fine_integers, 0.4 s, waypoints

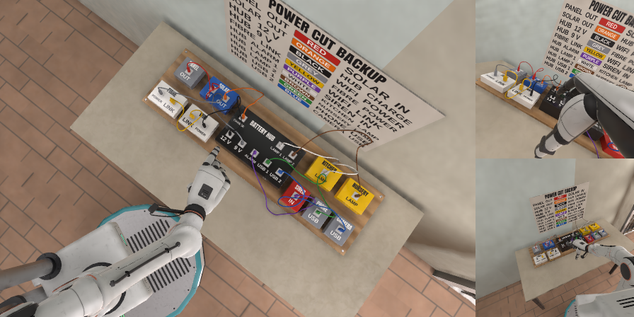R 560 165 157, 14 35 -93, 85 43 29, 100, tips 21 -16 175, 21 148 176, 9 62 105, -14 57 94, -30 55 85. Base. Camera 592 -3 1277, 7 13 -99, 86 -51 0
55985,16487,15689,-15358,-26128,-5828,9982,2110,-1591,17506,2106,14821,17609,893,6220,10546,-1395,5690,9360,-3008,5536,8472,0,0,0

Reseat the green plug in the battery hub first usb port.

55541,12144,15265,-19143,-20555,-5744,9961,2103,-1615,17498,2111,14826,17607,890,6220,10558,-1395,5690,9371,-2974,5587,8387,-16,-13,0
